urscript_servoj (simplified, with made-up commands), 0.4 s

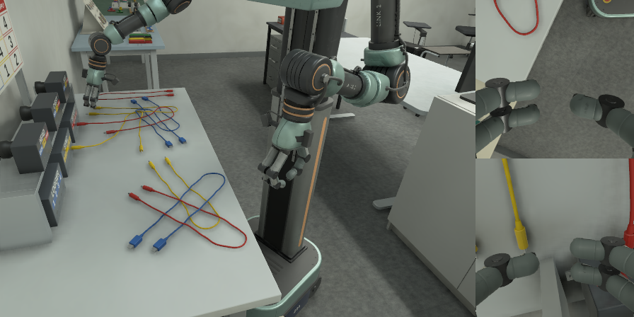R joints -14 51 70 58 -48 -69, 370 -613 55, 27 -7 -96, 61 78 11, 24, tips 0 -21 129, 12 20 131, -12 20 131. L joints -14 13 124 12 -104 3, 350 272 169, 9 0 -100, -99 8 -9, 23, tips 0 21 130, 12 -20 131, -12 -20 131. Torso joints 887. Base. Camera 838 587 580, -62 -57 -53, -70 71 5
right: servoj([-0.2476, 0.8947, 1.2177, 1.0154, -0.8319, -1.2092])
right: rq_move(205)
right: set_thumb([0.000, -0.021, 0.129])
right: set_index([0.012, 0.020, 0.131])
right: set_middle([-0.012, 0.020, 0.131])
left: servoj([-0.2462, 0.2195, 2.1695, 0.2167, -1.8199, 0.0503])
left: rq_move(208)
left: set_thumb([0.000, 0.021, 0.130])
left: set_index([0.012, -0.020, 0.131])
left: set_middle([-0.012, -0.020, 0.131])
set_torso([0.887])
set_base([0.000, 0.000, 0.0000])

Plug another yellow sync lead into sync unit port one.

right: servoj([-0.2486, 0.9207, 1.1070, 1.1441, -0.7831, -1.3273])
right: set_thumb([0.000, -0.022, 0.129])
right: set_index([0.012, 0.021, 0.131])
right: set_middle([-0.012, 0.021, 0.131])
left: servoj([-0.2464, 0.2188, 2.1696, 0.2153, -1.8201, 0.0498])
set_base([0.000, 0.000, -0.0001])
